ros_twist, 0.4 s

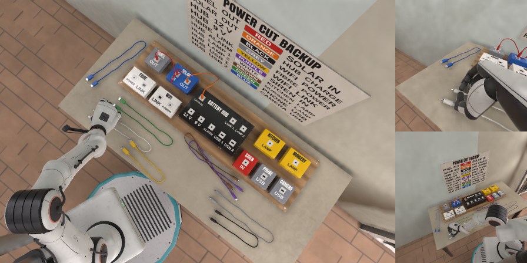R 273 524 9, -24 35 -91, 82 57 0, 0, tips 25 52 155, 27 78 157, 9 64 89, -15 61 80, -31 60 72. Base. Camera 529 49 1277, 7 13 -99, 86 -51 0

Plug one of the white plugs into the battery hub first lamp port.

twist: {linear: {x: -0.002, y: 0.001, z: 0.056}, angular: {x: 0.00, y: 0.00, z: 0.02}}
gripper: {position: 0.000}
thumb: {thumb_x: 0.000, thumb_y: 0.000, thumb_z: 0.000}
index: {index_x: 0.000, index_y: 0.000, index_z: 0.000}
middle: {middle_x: 0.000, middle_y: 0.000, middle_z: 0.000}
ring: {ring_x: 0.000, ring_y: 0.000, ring_z: 0.000}
little: {little_x: 0.000, little_y: 0.000, little_z: 0.000}
cmd_vel: {linear: {x: 0.000, y: 0.000}, angular: {z: 0.000}}
